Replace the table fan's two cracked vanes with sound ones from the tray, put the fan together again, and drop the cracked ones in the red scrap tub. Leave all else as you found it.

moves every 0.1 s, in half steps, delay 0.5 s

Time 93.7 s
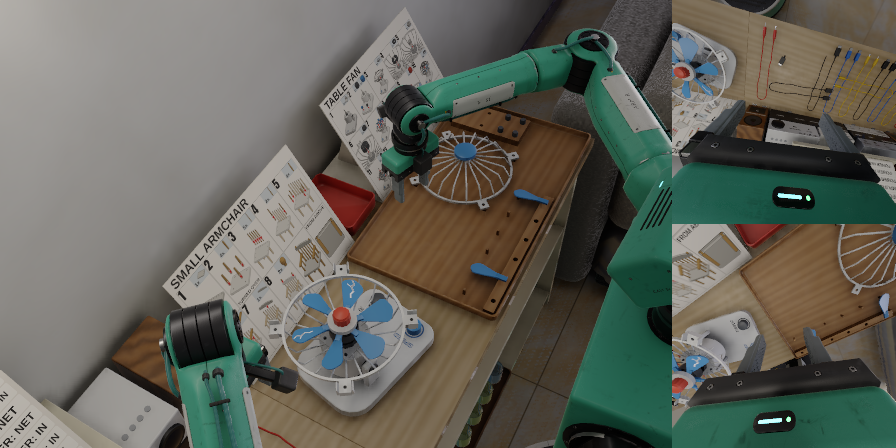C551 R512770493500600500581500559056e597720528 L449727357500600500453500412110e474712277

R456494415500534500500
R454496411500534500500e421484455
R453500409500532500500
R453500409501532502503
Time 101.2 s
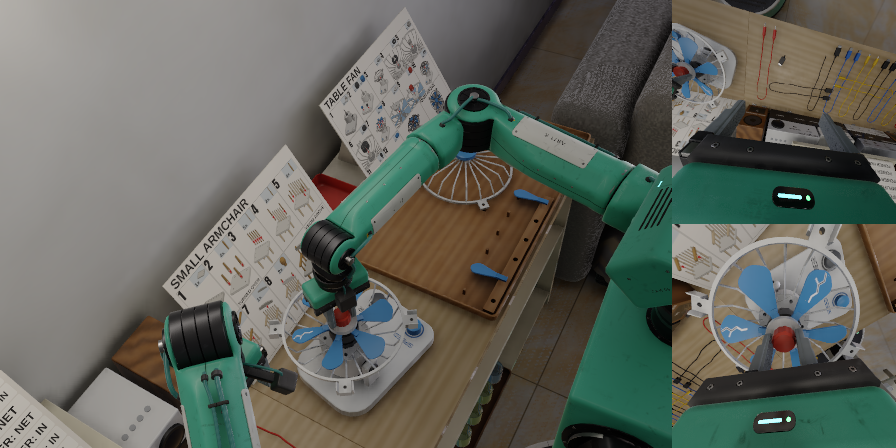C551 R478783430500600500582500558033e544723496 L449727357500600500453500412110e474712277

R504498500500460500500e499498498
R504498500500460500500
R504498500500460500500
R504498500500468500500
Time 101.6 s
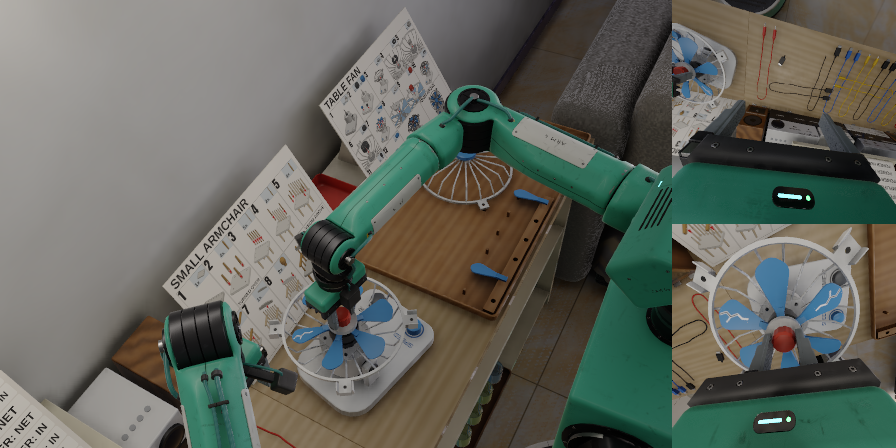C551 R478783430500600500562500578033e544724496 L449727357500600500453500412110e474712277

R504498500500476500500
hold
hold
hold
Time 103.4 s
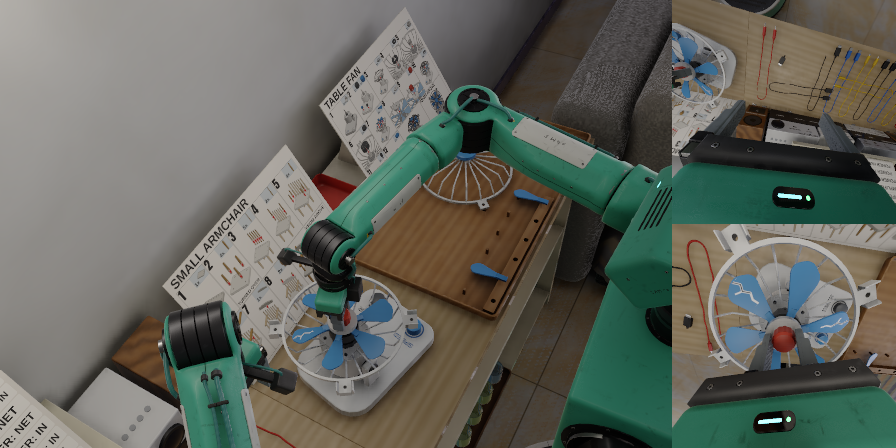C551 R478783430500600500520500598033e544723496 L449728357500600500453500412110e474712277

R505492501500462500500
R505492501500462500500
R504492500500462500500
R504492500500462500500
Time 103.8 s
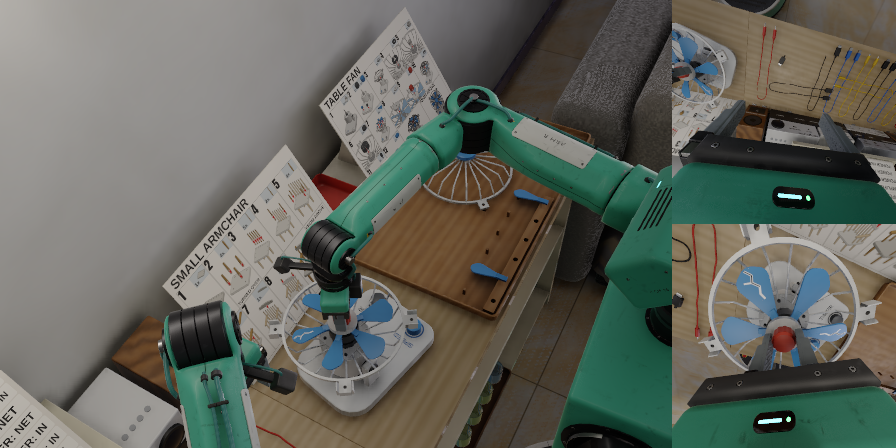C551 R478783430500600500496500600033e544724496 L449727357500600500453500412110e474712277

R504492500500462500500
R504492500500462500500
R504492500500460500500
R505490501500462500500
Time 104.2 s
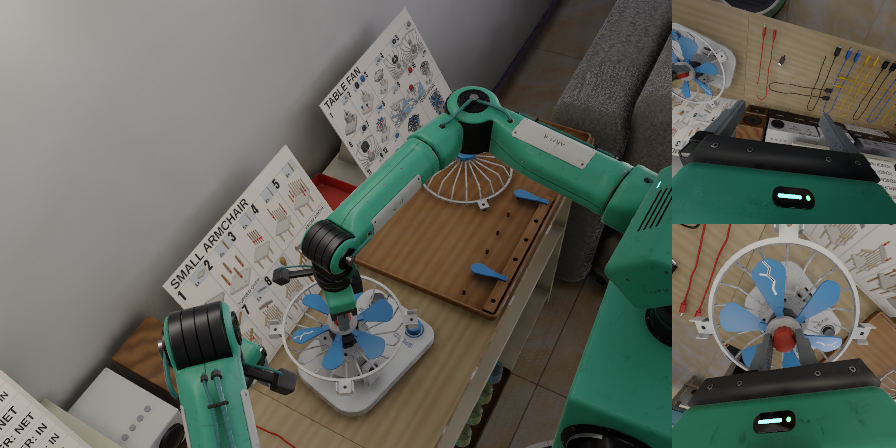C551 R478783430500600500469500595033e544724496 L449727357500600500453500412110e474712277

R505490501500462500500
R505490501500462500500
R504492500500462500500
R504492500500462500500
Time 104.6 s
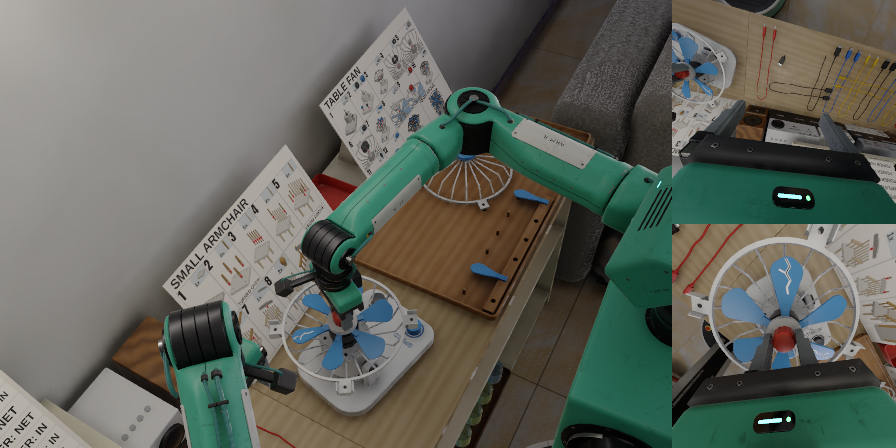C551 R478783430500600500444500583033e544725496 L449727357500600500453500412110e474712277

R504492500500462500500
R504492500500462500500
R504492500500462500500
R504492500500460500500
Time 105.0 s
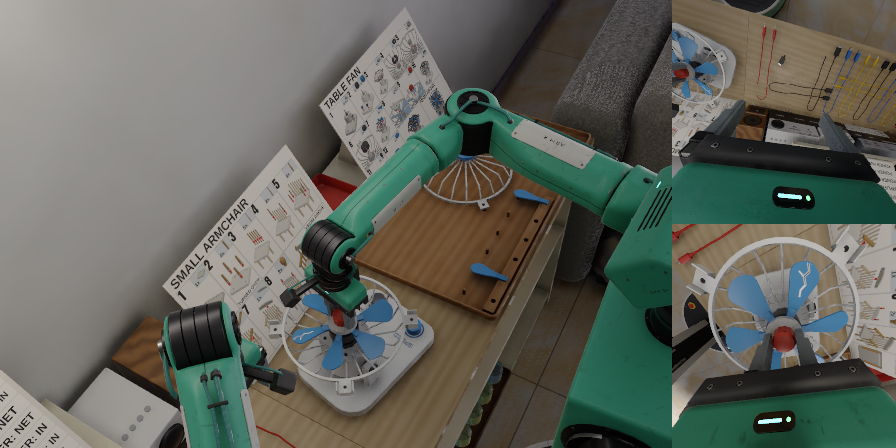C551 R478783430500600500423500564033e544725496 L449728357500600500453500412110e474712277

R504492500500462500500
R504492500500462500500
R503492501500462500500
R503492501500462500500e499492498
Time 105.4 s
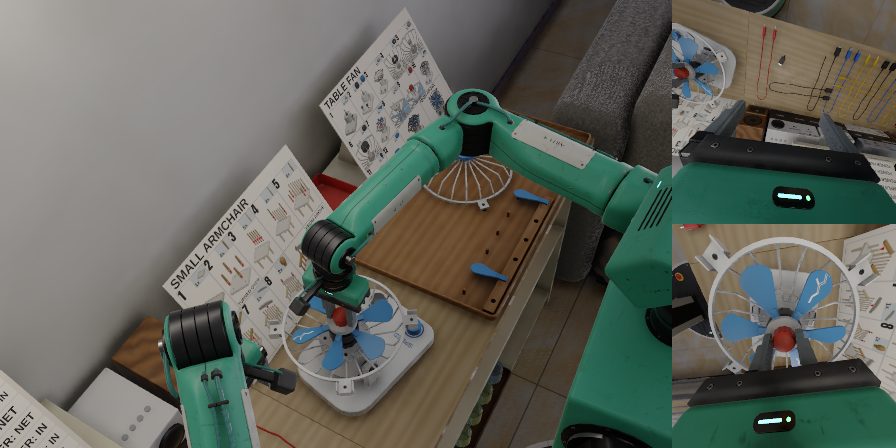C551 R478783430500600500409500541033e544726496 L449727357500600500453500412110e474712277

R503492501500462500500
R503492501500462500500
R503492501500462500500
R503492501500462500500
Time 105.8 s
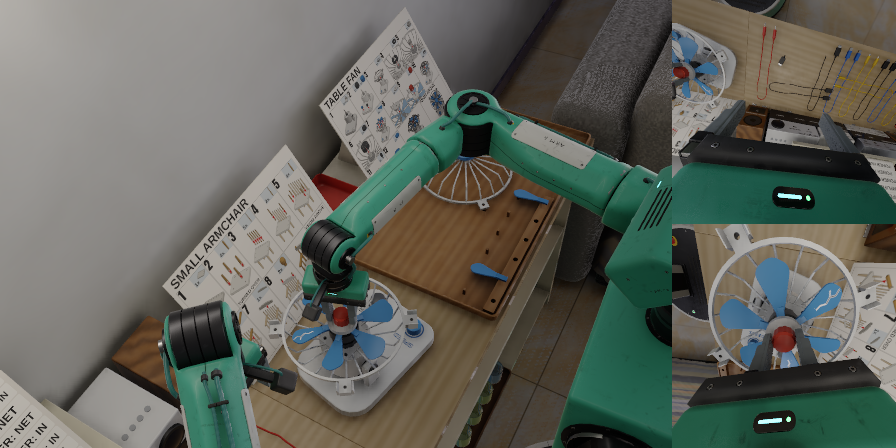C551 R478783430500600500402500518033e544726496 L449728357500600500453500412110e474712277

R503492501500462500500
R503492501500462500500
R503492501500464500500
R503492501500470500500
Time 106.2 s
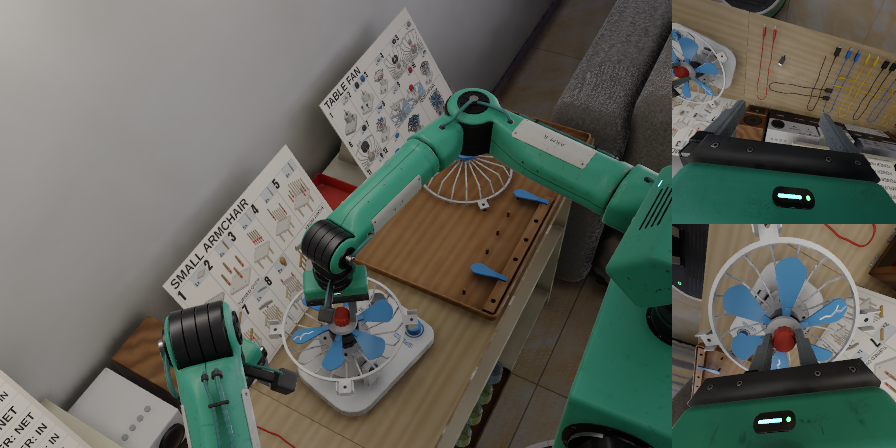C551 R478783430500600500401500486033e544725496 L449728357500600500453500412110e474712277

R503492501500478500500
hold
R503492501500496500500
hold
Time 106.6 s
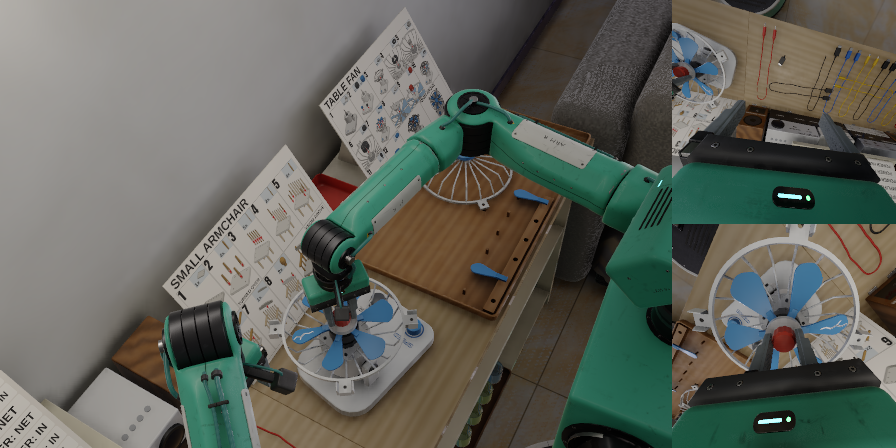C551 R478783430500600500409500459033e544726496 L449727357500600500453500412110e474712277

hold
R503492501500492500500
R503492501500484500500
R503492501500474500500
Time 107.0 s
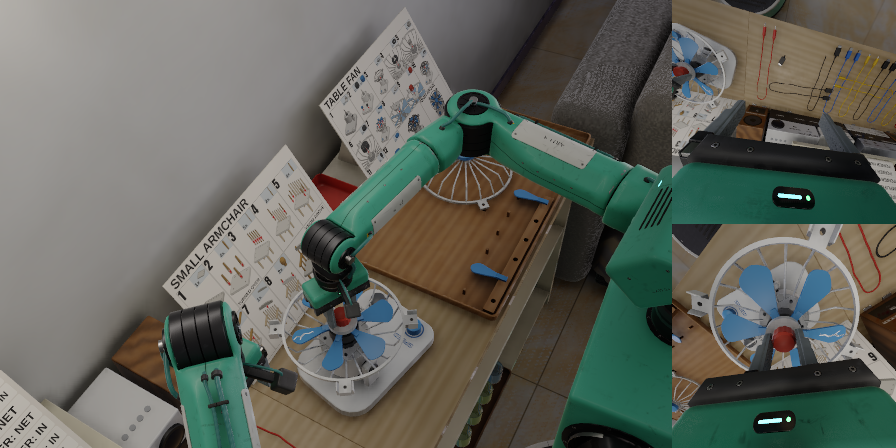C551 R478783430500600500415500448033e544726496 L449727357500600500453500412110e474712277

R503492501500466500500
R503492501500462500500
R503492501500460500500
R503492501500460500500
